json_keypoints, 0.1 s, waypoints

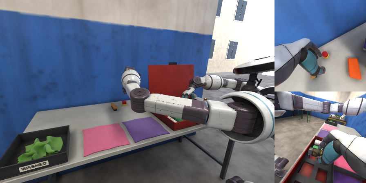R 535 49 952, -35 15 -92, -2 99 16, 30, tips 22 31 154, 30 81 155, 5 81 154. L 962 435 986, -4 -3 -100, -100 -6 4, 47, tips 22 -24 153, 29 -91 155, 6 -91 155. Base. Camera -202 868 1361, 87 -40 -28, -41 -91 2
{"right": {"points": [577.5, 31.8, 1062.8, 535.9, 24.9, 947.7, 534.9, 74.1, 956.0], "thumb": [21.9, 30.7, 153.6], "index": [29.8, 80.9, 154.9], "middle": [5.5, 81.1, 153.6]}, "left": {"points": [967.0, 438.5, 1106.1, 928.4, 432.6, 987.8, 995.3, 436.6, 984.8], "thumb": [21.8, -24.0, 152.9], "index": [29.3, -91.3, 154.8], "middle": [6.0, -91.5, 154.7]}, "base": [0.0, 0.0, 0.000]}

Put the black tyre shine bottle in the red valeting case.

{"right": {"points": [570.0, 48.6, 1043.1, 532.1, 50.1, 927.9, 531.1, 85.3, 934.2], "thumb": [23.7, 45.8, 150.2], "index": [29.9, 71.2, 152.5], "middle": [5.8, 77.7, 153.1]}, "left": {"points": [989.5, 438.4, 1092.9, 952.8, 434.3, 974.1, 1018.6, 436.2, 971.9], "thumb": [21.7, -24.2, 152.8]}, "base": [0.0, -0.1, -0.001]}
